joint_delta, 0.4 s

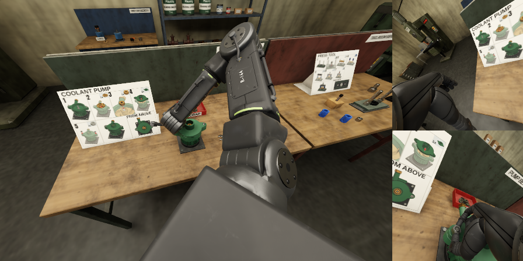R joints -48 123 15 130 42 -72 150, 436 -373 118, 18 1 -98, 43 -90 7, 7, tips 13 25 91, 15 52 93, 5 38 53, -9 36 47, -18 35 43. L joints 104 37 -91 105 68 -81 69, 559 103 305, 0 0 -100, -100 0 0, 81, tips 13 10 103, 18 -89 104, 3 -90 105, -11 -90 102, -24 -88 86. Torso joints 750. Base. Head -56 48. Camera 100 -66 599, 38 -56 -74, -83 -56 0

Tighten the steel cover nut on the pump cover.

R665454302507325745250510t500492500i499506499m500499504r500499503l500499502 L501499501497502499498500 T498 B500500500 E501500
